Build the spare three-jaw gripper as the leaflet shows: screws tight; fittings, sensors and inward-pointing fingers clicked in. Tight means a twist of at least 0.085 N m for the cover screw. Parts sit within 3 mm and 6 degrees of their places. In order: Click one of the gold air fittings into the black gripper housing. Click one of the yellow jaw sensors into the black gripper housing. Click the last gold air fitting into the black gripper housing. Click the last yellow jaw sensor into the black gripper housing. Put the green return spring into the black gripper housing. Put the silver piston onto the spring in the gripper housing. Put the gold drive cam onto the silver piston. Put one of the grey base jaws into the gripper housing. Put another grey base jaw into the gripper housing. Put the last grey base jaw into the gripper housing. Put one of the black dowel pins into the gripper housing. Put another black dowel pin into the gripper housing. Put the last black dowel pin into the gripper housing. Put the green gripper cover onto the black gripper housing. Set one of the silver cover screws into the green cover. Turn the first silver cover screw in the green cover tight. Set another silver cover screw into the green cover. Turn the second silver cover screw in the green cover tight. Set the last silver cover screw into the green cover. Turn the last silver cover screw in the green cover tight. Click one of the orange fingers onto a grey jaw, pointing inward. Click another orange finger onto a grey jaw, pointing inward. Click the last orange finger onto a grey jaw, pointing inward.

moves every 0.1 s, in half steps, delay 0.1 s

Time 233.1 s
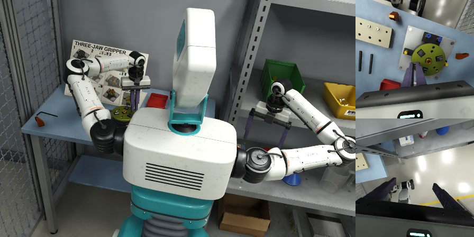C536 R612702498500600499588500453128e657659442 L474723564501600500400501491007e422649509

L498502499500618500500
L498502499500618500500
L498500499500618500500
L497500500499620502500e500504500
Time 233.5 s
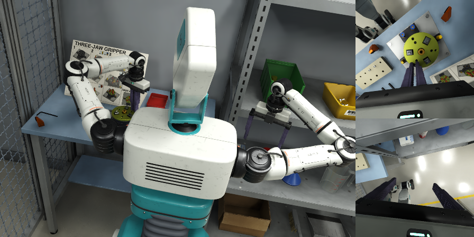C536 R612702498500600499588500453128e657659442 L474724564501600500431501572007e422652510

L497500500499620502500
L496502502500618500500
L496502502500618500500
L496502502502618501500e500502500
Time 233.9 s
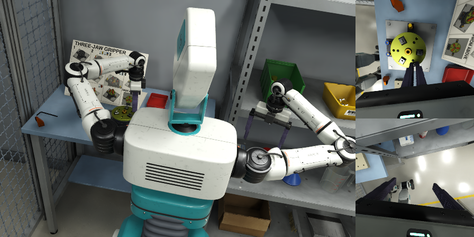C536 R612702498500600499588500453128e657659442 L474724563501600499514501599007e422654510

L496500505502618501500
L496502505502618501500
L496502505502620501500
L498502506502620501500
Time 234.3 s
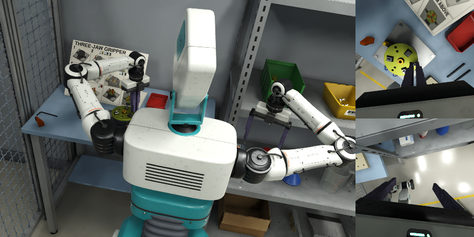C536 R612702497500600499588500453128e656660442 L473724563500600499586501551007e422655510

L498502506503618500500e499504502
L498502506503618500500
L499502507503608500515
L500502506502558501508
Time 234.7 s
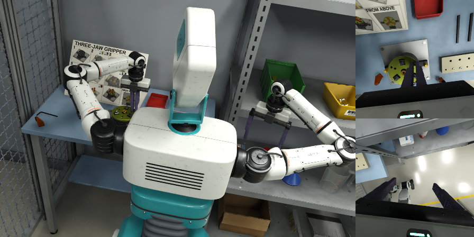C536 R612702497500600499588500453128e657659442 L473724564499600500595500468007e421656510

L500502506502496501500
L500502506501438498500
L500500503501400498500e500488497
L500498500500386500500
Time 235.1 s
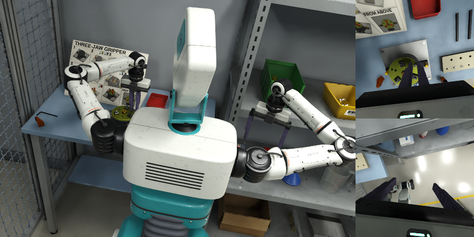C536 R612702498500600499588500453128e657659442 L472724565499600500600501502015e421656510

L500498500500384500500
L500500500500382500500
L500500500500382500500
L502500501500382500500
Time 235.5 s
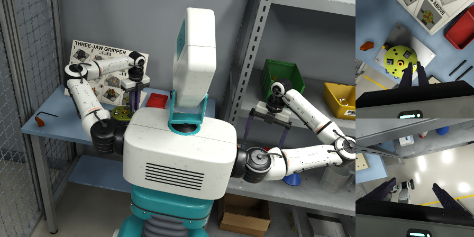C536 R612702498500600499588500453128e657659442 L473724564500600499562501579015e422654510

L502500501500382500500e501490498
L501500498500384500500
L501500498500384500500
L500500500500382500500e501490498
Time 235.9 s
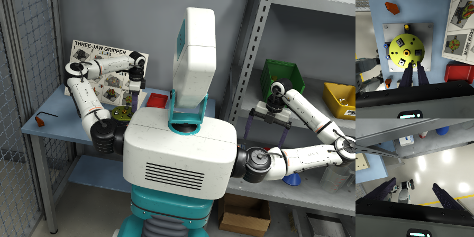C536 R612702498500600499588500453128e657659442 L474724563500600499479501598015e422653510

L500500500500382500500
L500500500500384500500
L500500500500384500500
L499500502500382500500e503486497
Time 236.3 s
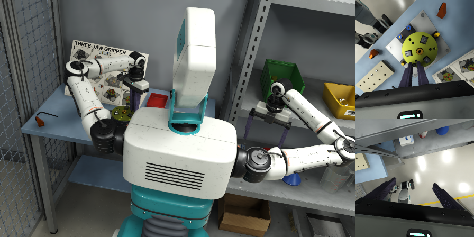C536 R612702498500600499588500453128e657659442 L474724564501600499411501546015e422651510

L500500500500382500500
L500500500500382500500
L500500500500390500484
L500500500500420500500
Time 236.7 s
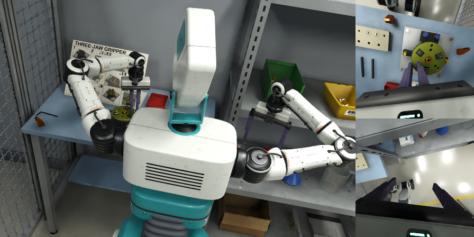C536 R612702498500600499588500453128e657659442 L474724565501600500408501462015e423649509

L500500500500456500500
L500500500500482500500
L500500500
hold
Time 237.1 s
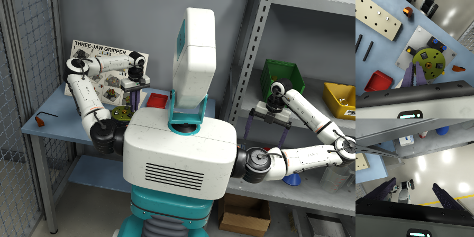C536 R612702498500600499588500453128e657659442 L474724565501600500418501443008e423649509

L500500500500500500500
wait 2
L500500500500550500500
L500500500500600500500e500506503
L500500500500618500500
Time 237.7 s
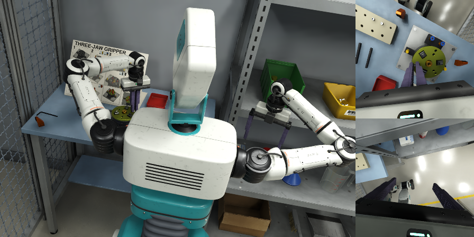C536 R612702498500600499588500453128e657659442 L474724564501600500403501477008e422649509

L500500500500618500500
L500500500500618500500
L499500502500618500500e498502499
L499500502500618500500
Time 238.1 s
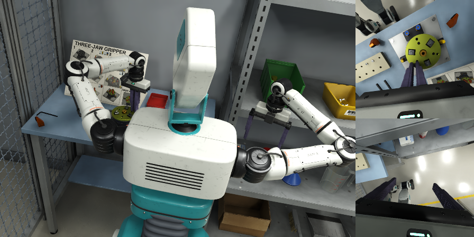C536 R612702498500600499588500453128e657659442 L474724564501600499421501561008e422651510

L499500502500620500500
L497500503500620500500
L497500503501618498500
L497500503501618498500
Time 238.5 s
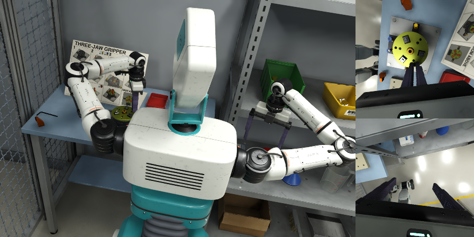C536 R612702498500600499588500453128e657659442 L474724563500600499498501600008e422654510

L497500503502618501500e500502500
L497500503502618501500
L498500506502620501500
L498500506503620500500
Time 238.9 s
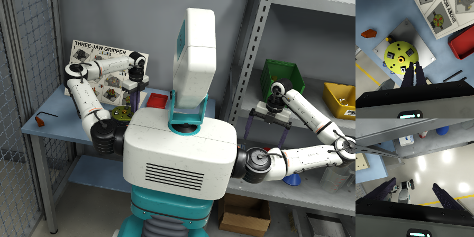C536 R612702498500600499588500453128e657659442 L473724563500600499577501563008e422655510

L499500504503618500500e497504500
L499500504502618501500
L499500504502610501515
L499500504503558500508
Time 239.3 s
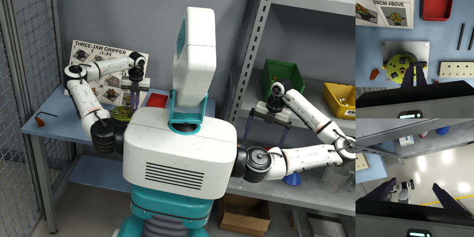C536 R612702498500600499588500453128e657659442 L473724564499600499598501482008e421656510

L499500504501496498500
L502500501500440500500e504492501
L502498501500400500500
L502498501500384500500
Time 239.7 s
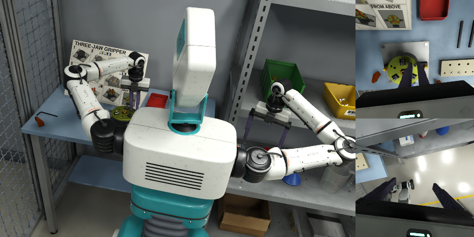C536 R612702498500600499588500453128e657659442 L473724565500600500599500517016e421656510

L500500500500382500500
L501500498500384500500e503488500
L501498498500384500500
L500498500500382500500
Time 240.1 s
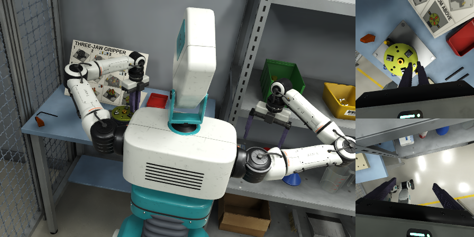C536 R612702498500600499588500453128e657659442 L473724564500600500550501587016e422654510

L500500500500382500500
L500500500500384500500e501490498
L500500500500384500500
L500500500500382500500
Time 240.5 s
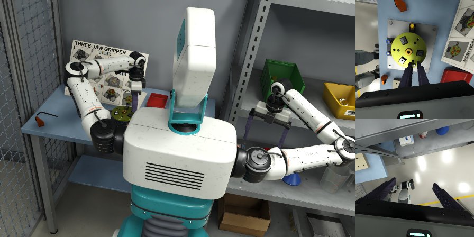C536 R612702498500600499588500453128e657659442 L474724564500600499464501593016e422652510

L500502500500382500500
L500500500500382500500e503486497
L500500500500382500500
L502500501501384498500
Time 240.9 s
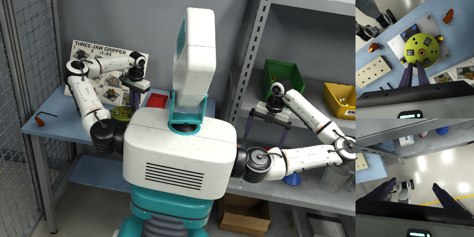C536 R612702498500600499588500453128e657659442 L474724564501600499405501531016e423650510

L500500500500384500500
L497500500500382500500
L499500502500388500484e504486498
L500502500500420500500
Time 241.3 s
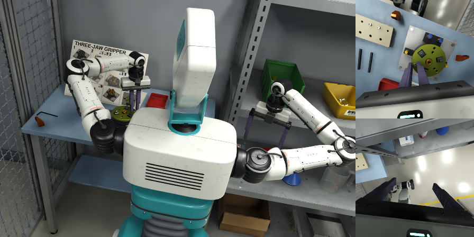C536 R612702498500600499588500453128e657659442 L474724565501600500415501448016e423648509

L500500500500456500500
L501500498500482500500
hold
L502500501
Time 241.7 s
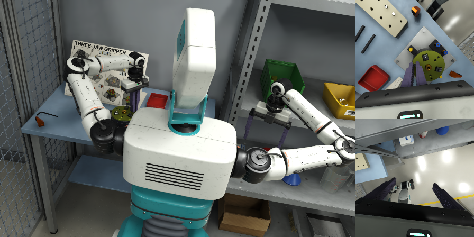C536 R612702498500600499588500453128e656659442 L474724565501600501427501431008e423648509

hold
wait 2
L502500501500550500500
L502500501500600500500
L502500501500618500500
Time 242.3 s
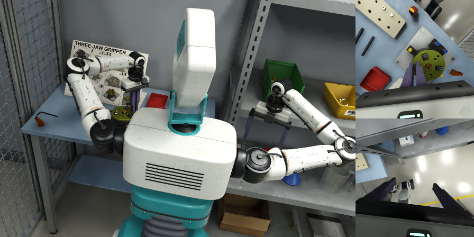C536 R612702498500600499588500453128e657659442 L474724565501600500412501452008e423649509

L500500500500618500500
L500500500500618500500e497506500
L500500500500620500500
L500500500500620500500
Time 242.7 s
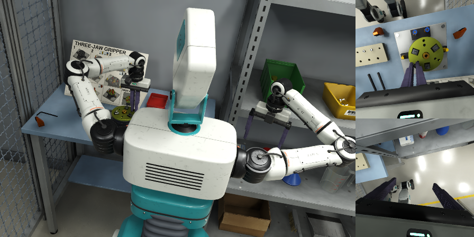C536 R612702498500600499588500453128e657659442 L474724564501600500408501538008e422651510

L500502500500618500500
L499502502500618500500e498502499
L497500500500620500500
L497502500500620500500
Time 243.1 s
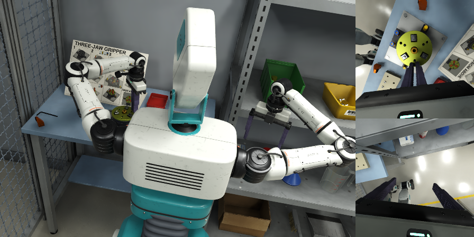C536 R612702497500600499588500453128e657659442 L474724563500600499472501596008e422652510

L497502500500618500500
L499502502500618500500
L497500503500618500500
L497500503500618500500e500500500
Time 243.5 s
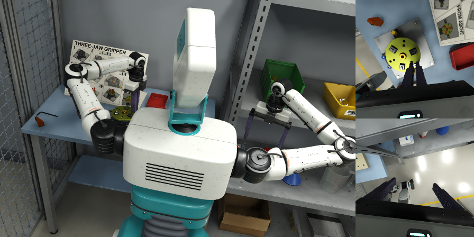C536 R612702498500600499588500453128e657659442 L473724563500600499558501582008e421655510

L497500503502620501500
L499500504503620500500
L498500506501618498500
L498500506500618500500
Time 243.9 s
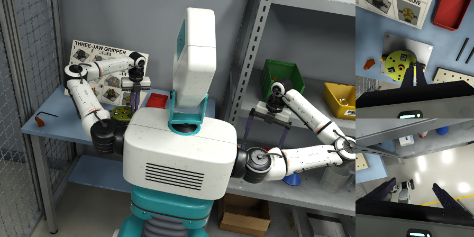C536 R612702498500600499588500453128e657659442 L473724564500600499600501505008e421656510

L498500506503608500515
L500500506503558500508
L500500506502498501500e503492500
L502500501502442501500e503488500
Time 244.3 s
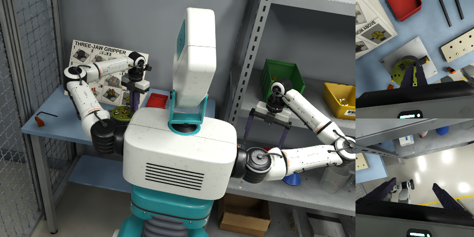C536 R612702498500600499588500453128e657659442 L473724565500600500587500450023e421657510

L501498498502406501500
L500498497500392500500
L500500500500388500500
L500500500500388500500
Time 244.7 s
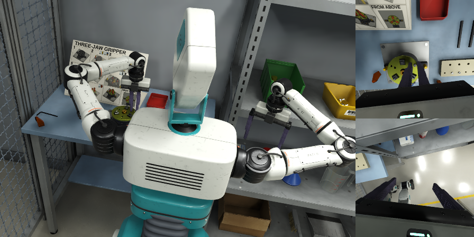C536 R612702498500600499588500453128e657659442 L473724564499600500599501516016e421656510

L500500500501390498500e498488496
L500500500501390498500
L500500500500388500500
L502500501500388500500
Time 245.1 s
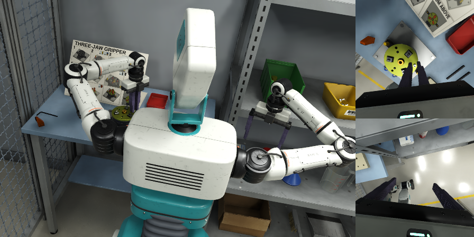C536 R612702498500600499588500453128e657660442 L473724564500600500554501584016e422654510

L500500500500388500500
L500498500500390500500e501490498
L500498500500390500500
L500500500501388498500
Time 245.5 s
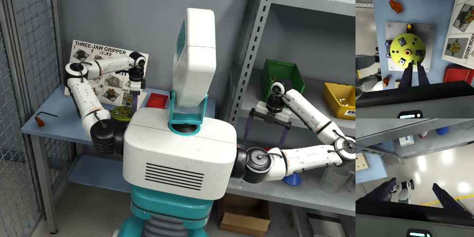C536 R612702498500600499588500453128e657659442 L473724564500600499473501596016e422652510

L500502500501388498500
L500500500500390500500e501490498
L500500500500390500500
L500500500500388500500
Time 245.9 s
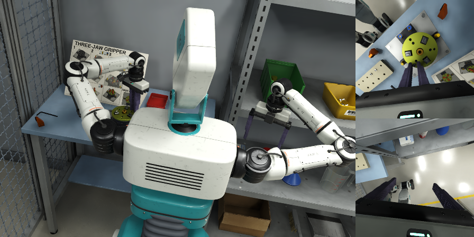C536 R612702498500600499588500453128e657659442 L474724564501600500411501545016e422651510

L500500500500388500500e504488498
L500500500500390500500
L500498500500390500500
L500500500500388500500
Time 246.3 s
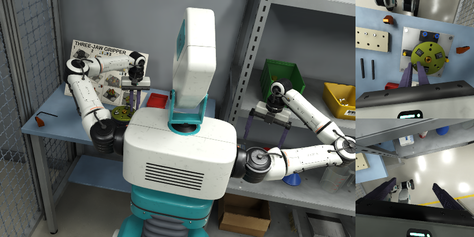C536 R612702498500600499588500453128e657659442 L474724564501600500407501463016e423649509

L500500500500388500500
L500502500500390500500e504486498
L502502501500396500484
L502500501500424500500
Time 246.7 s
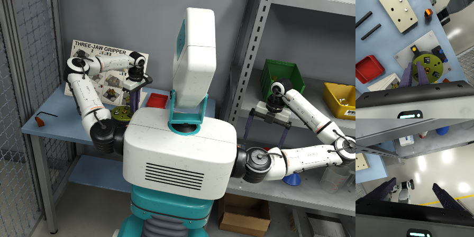C536 R612702498500600499588500453128e657659442 L474724565500600501464501407016e424646509

L500500500500456500500
L498500499500482500500
hold
L500500503
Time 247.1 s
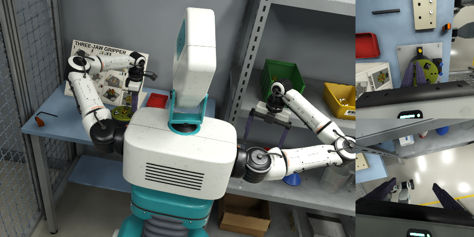C536 R612702498500600499588500453128e657659442 L474724565500600500493500400008e424646509

L500500503500500500500
hold
hold
L500500503503550500500
L500500503501600498500
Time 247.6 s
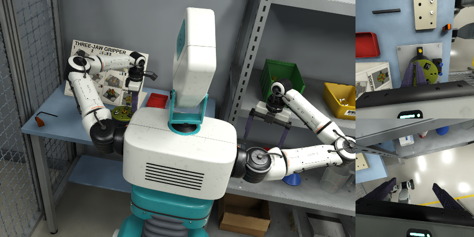C536 R612702498500600499588500453128e657659442 L474724565500600500489500401008e424647509

L500500503500620500500e497508500
L500500503501620498500
L500500503503620500500
L500500503503620500500
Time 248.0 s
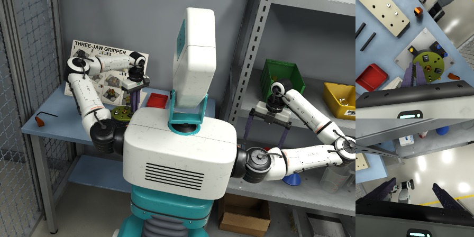C536 R612702498500600499588500453128e657659442 L474724564501600500417501445008e423649509

L500500503501620498500
L500500503500620500500e499508502
L500500503500620500500
L500500503501622498500
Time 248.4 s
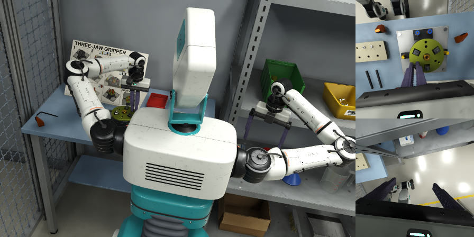C536 R612702498500600499588500453128e657659442 L474724564500600499405501530008e422651510

L500500503501622498500e496506499
L502500501501620498500
L502500501500620500500
L502502501500620500500
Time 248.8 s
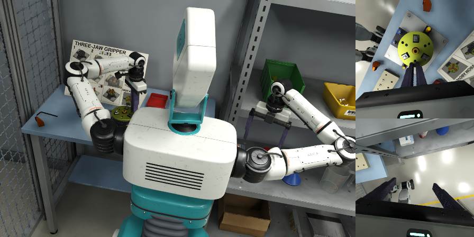C536 R612702498500600499588500453128e657659442 L474724563500600499465501594008e422653510

L502502501500620500500
L502502501500620500500e500504500
L502502501500618500500
L502502501500618500500
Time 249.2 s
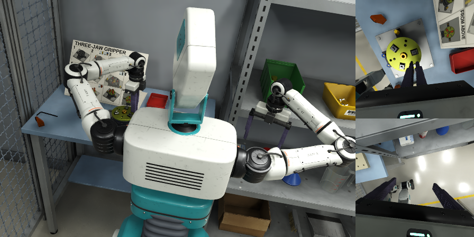C536 R612702498500600499588500453128e657660442 L473724564499600499552501586008e422654510

L502502501500620500500
L502502501500610500514e500500500
L500500500500558500508
L500500500500496500500
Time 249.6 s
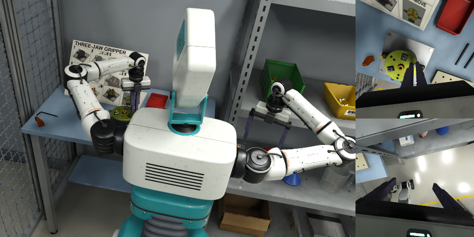C536 R612702498500600499588500453128e657659442 L473724564499600500598501522008e421655510

L500500500500440500500
L502498501500400500500
L500498500500384500500
L498498499500384500500
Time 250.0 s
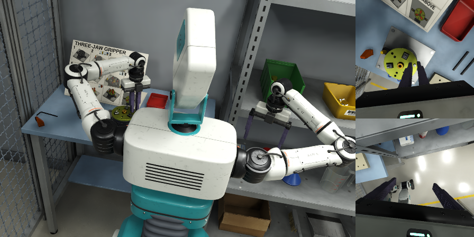C536 R612702498500600499588500453128e657659442 L473724564499600500574501567016e422654510

L500500500500384500500e500490497
L500500500501382498500
L500500500501382498500
L500500500500382500500
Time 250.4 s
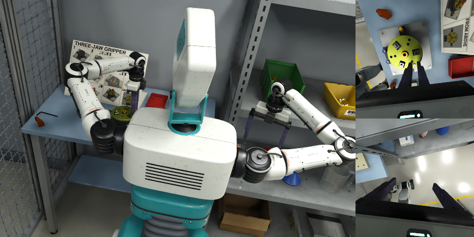C536 R612702498500600499588500453128e657659442 L473724563500600500495500600016e422653510

L502500501500382500500e506486500
L502500501500384500500
L500498500500384500500
L498500499500382500500
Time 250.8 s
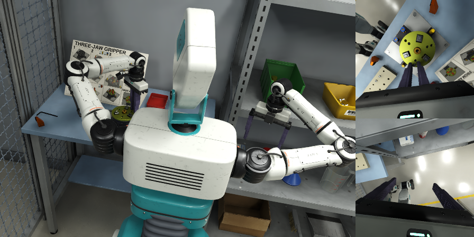C536 R612702498500600499588500453128e657659442 L474724564500600499420501560016e423651510

L500500500500382500500
L500500500500382500500
L500500500500382500500e503484497
L500500500500384500500
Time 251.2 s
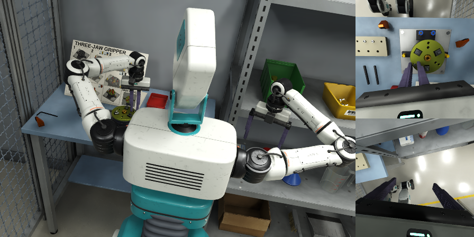C536 R612702498500600499588500453128e657659442 L474724564501600500403501475016e423649509

L500500500500384500500
L500502500500390500484
L500502500500420500500
L500502500500454500500
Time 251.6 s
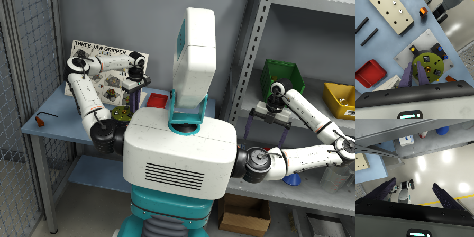C536 R612702498500600499588500453128e657659442 L474724565501600501452501412014e423647509

hold
L502500501500496500500
hold
hold
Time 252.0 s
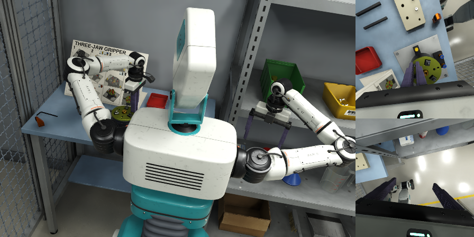C536 R612702498500600499588500453128e657659442 L474724565500600501464501407008e423647509

hold
hold
L502500501500546500500
L502500501500592500500
L502500501500608500500e497506500
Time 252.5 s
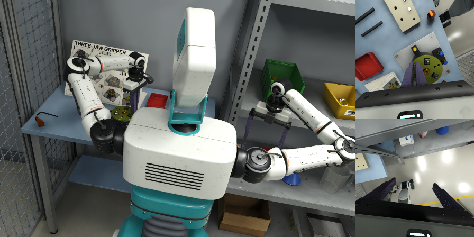C536 R612702498500600499588500453128e657659442 L474724565500600500436500423008e423648509

L502500501500610500500
L502500501501610498500
L502500501501610498500
L502500501500610500500
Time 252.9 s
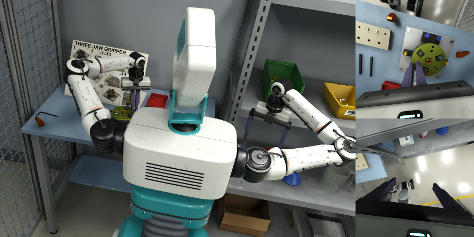C536 R612702498500600499588500453128e657659442 L474724564501600500400501495008e422650510

L502500501500608500500e500504500
L500502500501608498500
L500502500501610498500
L500502500500610500500
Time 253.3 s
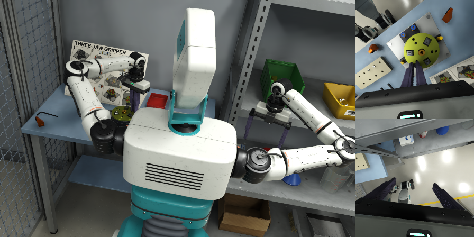C536 R612702498500600499588500453128e657660442 L474724563501600500428500570008e422652510

L500502500499610502500
L500502500500608500500e500506503
L500502500500608500500
L500502500500610500500
